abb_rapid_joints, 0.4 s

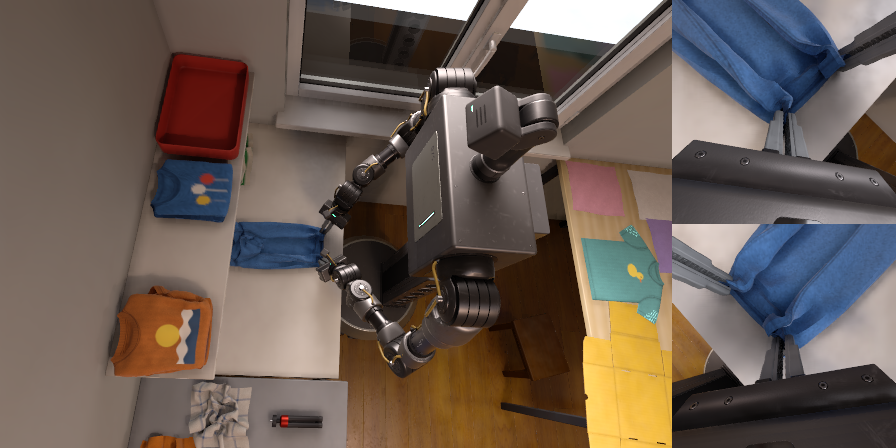R joints -10 20 -39 91 -15 -37 1, 303 -93 18, 33 42 -85, 83 -55 5, 5. L joints -1 19 -59 88 -5 -40 10, 302 33 19, 33 -42 -85, -83 -55 -5, 5. Torso joints 944. Base. Camera 443 387 1434, -12 -34 -93, -99 -4 14
T_ROB_R: MoveAbsJ [-10.2,19.7,-39.0,90.8,-15.4,-36.7,0.7], vmax, fine, tool0;
T_ROB_R: g_MoveTo 5.5;
T_ROB_L: MoveAbsJ [-0.5,19.2,-59.1,88.4,-4.5,-39.7,10.0], vmax, fine, tool0;
T_ROB_L: g_MoveTo 5.3;
Set_torso [944.0];
Set_base [0.0,0.0,0.0];

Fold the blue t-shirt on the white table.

T_ROB_R: MoveAbsJ [-10.0,19.7,-38.9,90.7,-15.7,-36.7,0.9], vmax, fine, tool0;
T_ROB_R: g_MoveTo 4.5;
T_ROB_L: MoveAbsJ [-0.3,19.3,-58.8,88.1,-5.0,-39.5,10.2], vmax, fine, tool0;
T_ROB_L: g_MoveTo 5.4;
Set_base [0.2,0.0,0.0];
